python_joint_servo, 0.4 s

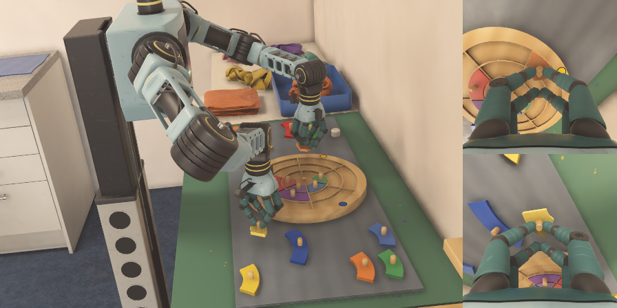R joints 54 71 -98 136 -130 72 112, 266 -221 73, 0 0 -100, -79 62 0, 7, tips 19 -12 130, 19 11 131, -19 6 128, -19 -6 128. L joints 54 29 -74 95 -121 95 90, 438 107 102, -4 7 -100, 88 47 0, 8, tips 19 12 131, 19 -13 131, -19 -8 129, -19 8 129. Torso joints 792. Base. Camera 218 -1324 812, -1 89 -45, 99 -4 -10
right.servo_j([0.947, 1.232, -1.718, 2.379, -2.276, 1.249, 1.948])
right.gripper.move(0.007)
right.move_thumb(0.019, -0.012, 0.130)
right.move_index(0.019, 0.011, 0.131)
right.move_middle(-0.019, 0.006, 0.128)
right.move_ring(-0.019, -0.006, 0.128)
left.servo_j([0.938, 0.511, -1.284, 1.665, -2.117, 1.655, 1.565])
left.gripper.move(0.008)
left.move_thumb(0.019, 0.012, 0.131)
left.move_index(0.019, -0.013, 0.131)
left.move_middle(-0.019, -0.008, 0.129)
left.move_ring(-0.019, 0.008, 0.129)
torso.move(0.792)
base.move(0.000, 0.000, 0.000)

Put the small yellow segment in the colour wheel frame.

right.gripper.move(0.000)
right.move_thumb(0.019, -0.005, 0.127)
right.move_index(0.019, -0.003, 0.125)
right.move_middle(-0.019, -0.001, 0.125)
right.move_ring(-0.019, 0.001, 0.126)
left.servo_j([0.850, 0.281, -1.255, 1.595, -2.231, 1.791, 2.391])
left.gripper.move(0.000)
left.move_thumb(0.019, 0.008, 0.130)
left.move_index(0.019, -0.007, 0.129)
left.move_middle(-0.019, -0.007, 0.128)
left.move_ring(-0.019, 0.007, 0.128)
